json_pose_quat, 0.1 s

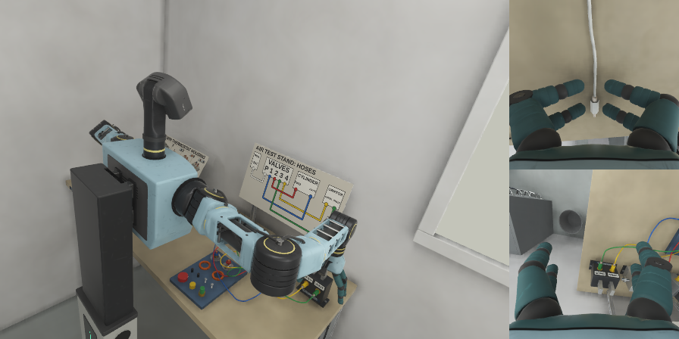R 323 -507 218, -1 0 -100, -21 98 0, 112, tips 19 -66 131, 19 66 131, -19 66 131, -19 -66 131. L 240 287 19, 0 0 -100, -14 -99 0, 22, tips 19 19 109, 19 -19 109, -19 -19 109, -19 19 109. Base. Camera -380 -732 856, 72 57 -39, 66 -73 15
{"right": {"position": [0.323, -0.507, 0.218], "rotation": [0.002, 0.105, -0.994, -0.002], "gripper": 0.112, "thumb": [0.019, -0.066, 0.131], "index": [0.019, 0.066, 0.131], "middle": [-0.019, 0.066, 0.131], "ring": [-0.019, -0.066, 0.131]}, "left": {"position": [0.240, 0.287, 0.019], "rotation": [0.000, -0.997, 0.071, 0.001], "gripper": 0.022, "thumb": [0.019, 0.019, 0.109], "index": [0.019, -0.019, 0.109], "middle": [-0.019, -0.019, 0.109], "ring": [-0.019, 0.019, 0.109]}, "base": [0.000, 0.000, 0.000]}

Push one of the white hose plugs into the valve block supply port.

{"right": {"gripper": 0.111}, "left": {"position": [0.238, 0.285, 0.005], "gripper": 0.023, "thumb": [0.019, 0.020, 0.109], "ring": [-0.019, 0.020, 0.109]}}
